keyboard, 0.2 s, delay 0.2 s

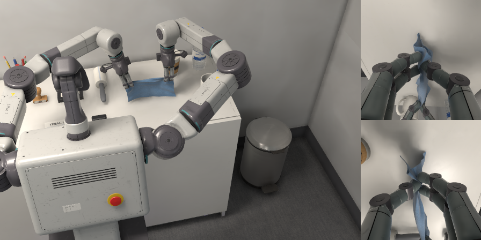R -41 1197 1425, 0 100 0, 23 0 -97, 0, tips 0 -9 145, 12 3 146, -12 3 147. L -204 1197 1384, 23 97 6, -23 0 97, 0, tips 0 6 145, 12 -6 146, -12 -5 147. Camera 2104, 1 71 70, 100 -1 0

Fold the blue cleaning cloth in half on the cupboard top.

R> d6 f12 s24 i4 j1 L> d6 f13 s24 i3 q1 j5
